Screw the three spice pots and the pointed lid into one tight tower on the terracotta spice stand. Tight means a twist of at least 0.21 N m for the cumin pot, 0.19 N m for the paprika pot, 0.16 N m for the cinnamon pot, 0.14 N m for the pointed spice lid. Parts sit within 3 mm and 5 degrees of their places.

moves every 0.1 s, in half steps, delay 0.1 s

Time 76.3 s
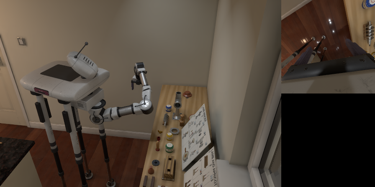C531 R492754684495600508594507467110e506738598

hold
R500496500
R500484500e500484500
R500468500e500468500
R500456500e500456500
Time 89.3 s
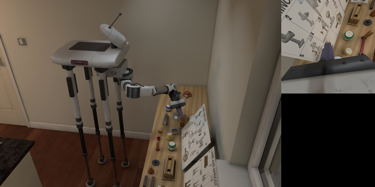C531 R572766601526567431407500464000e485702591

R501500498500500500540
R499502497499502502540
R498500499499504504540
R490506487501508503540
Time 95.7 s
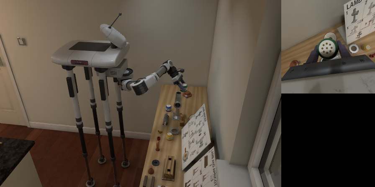C531 R586735661559578479467500406057e501697598

R542506627501454498500
R541524624501456498500
R538542619503458499500
R534564609502462501500
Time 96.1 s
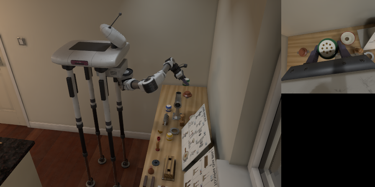C531 R595740688563578499498500400057e518700607

R528582596500466500500
R525596581501472498500
R521606571501474498500
R521612567500476500500
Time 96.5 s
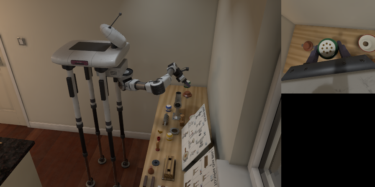C531 R601759707562578513521500402057e530711615

R520610564502478501500
R518602561502480501500
R516590556501482498500
R513574548501486498500
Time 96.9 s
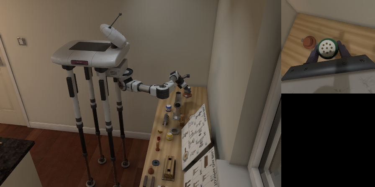C531 R605781720559578522536500407057e539724622

R511558541500490500500
R509538532500494500500
R508522523
R504508512
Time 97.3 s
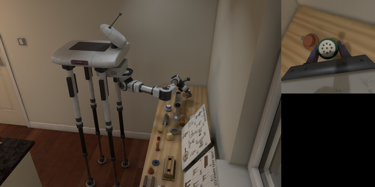C531 R607790728558578525540500409057e543731628

hold
hold
R504502523500498500500
R510504549500496500500
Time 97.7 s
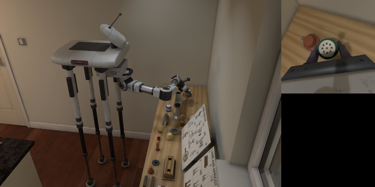C531 R607790730558578526541500409057e544731630

R515506575500494500500e533500563
R516506588500492500500
R514506590500492500500
R514506579500492500500
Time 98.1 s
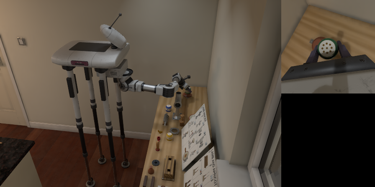C531 R610791745556578528545500411057e549732640

R512514561
R507522542502496501500
R502526522
R501520507
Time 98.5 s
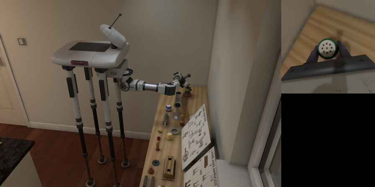C531 R613795757555578530548501412057e553735653

R500512500
hold
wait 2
R500500500
R500502500499500497500
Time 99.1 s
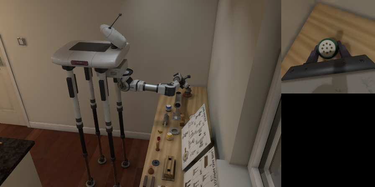C531 R612798757555578531548501412057e553737653

R500506500
R500508500
R502506501
R500506500
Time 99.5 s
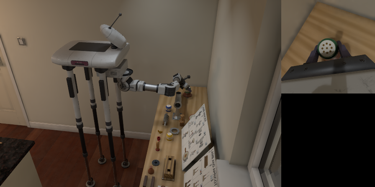C531 R613799757555577530548500413057e553738654

R500506500
R500506500
R500500500
hold
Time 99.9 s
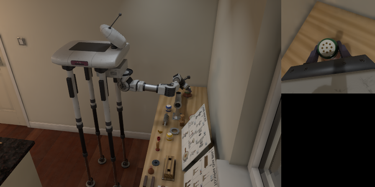C531 R612800757556577531548500412057e553738653

hold
hold
hold
hold
R500500500
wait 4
R500500500500500500516
hold
hold
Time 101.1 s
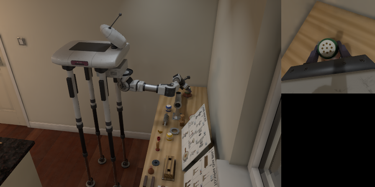C531 R612800757556577531548500412067e553738653

hold
hold
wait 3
R500502500493500512500
R500502500486500524500
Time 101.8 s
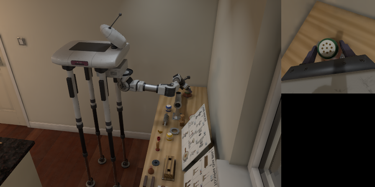C531 R612800757555578530548500412073e553738653

R498500499481500536500
R494504498477500542500
R493504497473498545500
R493504497474492543500
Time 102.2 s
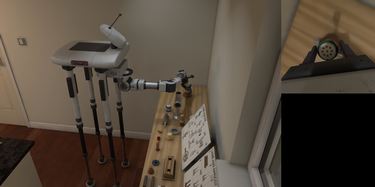C531 R612800757531593517548500412073e555734663

R494504500474466533500
R494504500477434521500
R496502499481410510500
R499500497488400502500
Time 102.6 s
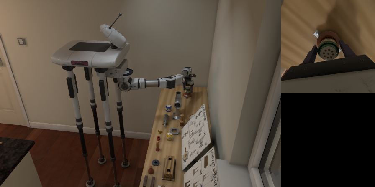C531 R610801756507600504581497441073e556733679

R501500498493394497500
R501500498493392497500
R500500500493392497500
R500500500492394499500
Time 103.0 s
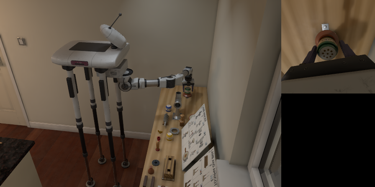C531 R610801756505600503600495506073e556733680

R500500500494394500500
R500500500494394500500
R498500499496392500500
R498500499496392500500
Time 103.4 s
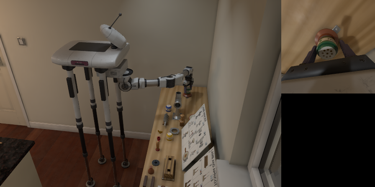C531 R610801756503600502558497582073e556733681

R500500500496394500500
R500502500496394500500
R500502500497396501500
R500500500497402501500
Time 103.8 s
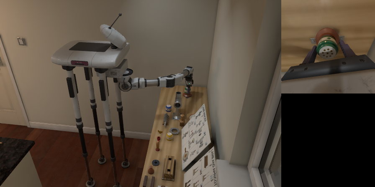C531 R610801756501600501483499599073e556734683

R500498500498414499500
R500500500498430499500
R500500500499460502500
R500500500499486502500
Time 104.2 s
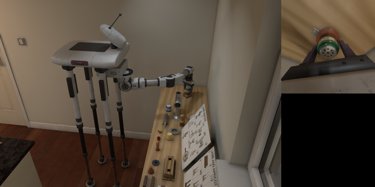C531 R610801756500600500439500579073e556734683

hold
hold
R496500499
R496500499500500500480
hold
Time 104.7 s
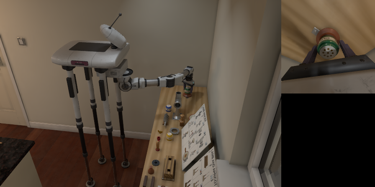C531 R610801756500600500437500578073e556734683

R498500499
hold
hold
hold
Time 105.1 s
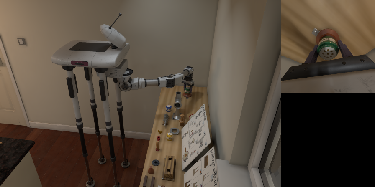C531 R609801756500600500437500578057e556734683

R500500500500508500500
R500500500500546500495
R500500500500586500500
R500500500502604501500
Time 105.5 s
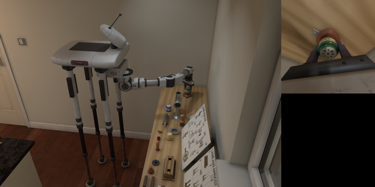C531 R609801756500600500456500590057e556733683

R500500500502608501500
R500500500502610501500
R500500500502610501500
R500500500502610501500
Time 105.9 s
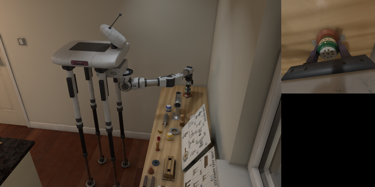C531 R609801756500600499534500594057e556733683

R500500500502610501500
R500500500502610501500e501508498
R500500500502610501500
R500500500502610501500
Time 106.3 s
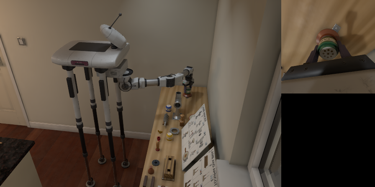C531 R609801756500600499592500539057e556734683

R500500500502610501500
R500500500502610501500
R500500500500610500500
R500500500500610500500
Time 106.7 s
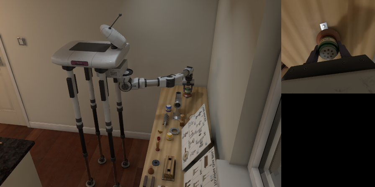C531 R610801756500600500592500460057e556733683

R500500500502610501500
R500500500502610501500
R500500500502610501500
R500500500502610501500
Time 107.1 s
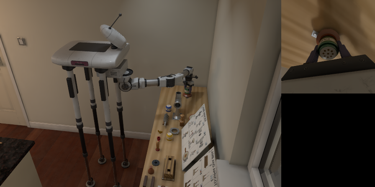C531 R610801756500600500534499406057e556733683

R500500500502610501500
R500500500502610501500
R499500502502610501500
R499500502502610501500
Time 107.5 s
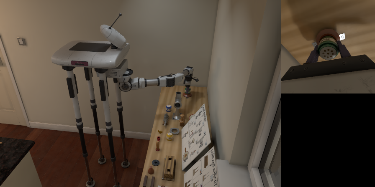C531 R610801756500600499455499411057e556732683

R499500502502610501500
R500500500502610501500
R500500500503610499500
R500500500503610499500
